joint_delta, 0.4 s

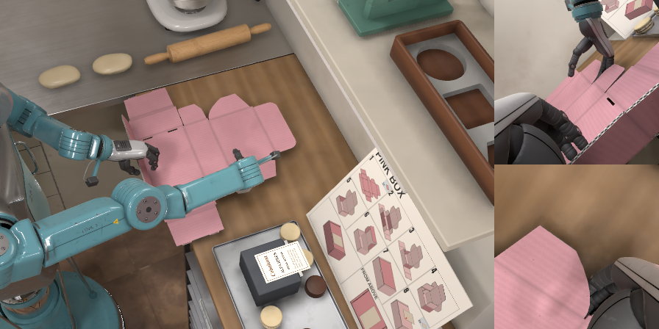R joints 76 -8 -37 6 65 -69 102, 636 0 957, 14 92 -38, -5 -37 -93, 50, tips 15 14 125, 21 79 126, 4 79 125. L joints 20 17 -55 129 -21 -94 52, 400 63 965, 26 0 -96, -96 0 -26, 29, tips 15 -25 124, 22 -68 125, 4 -68 125. Torso joints 380. Base. Camera 242 -851 2353, 25 50 -83, 93 -37 6

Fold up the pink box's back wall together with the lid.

R496503500507499500502502t500500500m499505500 L500500500500500500500541t501521500i500479500m500479500 B500500500
